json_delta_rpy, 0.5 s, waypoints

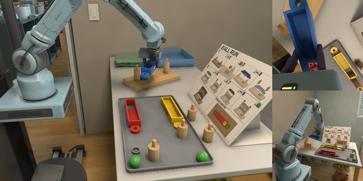R 627 40 164, 19 38 -90, 90 -43 1, 49. Base. Camera 403 -910 496, 12 89 -44, 99 -13 0

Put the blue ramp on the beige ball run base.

{"arm": {"position": {"x": 24.1, "y": 123.4, "z": 18.4}, "rotation": {"roll": 0.4, "pitch": 0.0, "yaw": -32.7}, "grip": 0.55}, "base": {"forward": 0.0, "left": 0.1, "turn_left": 0.0}}
